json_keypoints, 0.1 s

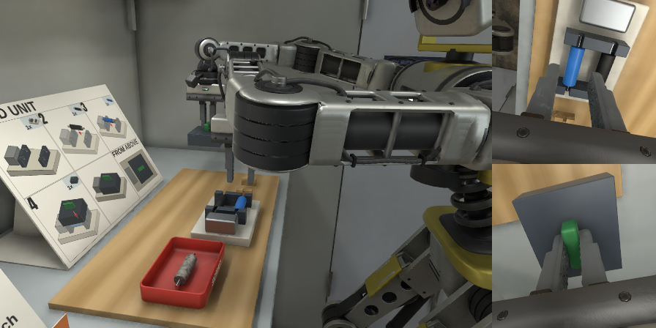R 564 -265 151, 0 0 -100, 100 0 0, 13. L 414 43 125, 0 0 -100, 100 0 0, 31. Base. Camera 308 673 376, 14 -93 -33, -99 -16 3
{"right": {"points": [564.4, -265.3, 271.3, 547.9, -265.0, 151.2, 581.0, -265.0, 151.3]}, "left": {"points": [413.6, 43.0, 244.7, 439.3, 42.8, 124.8, 388.6, 42.8, 124.6]}, "base": [0.0, 0.0, 0.000]}

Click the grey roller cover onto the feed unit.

{"right": {"points": [564.3, -265.2, 271.5, 554.4, -265.0, 151.5, 574.4, -265.0, 151.5]}, "left": {"points": [408.5, 74.5, 254.7, 434.1, 74.4, 134.7, 383.3, 74.4, 134.6]}}
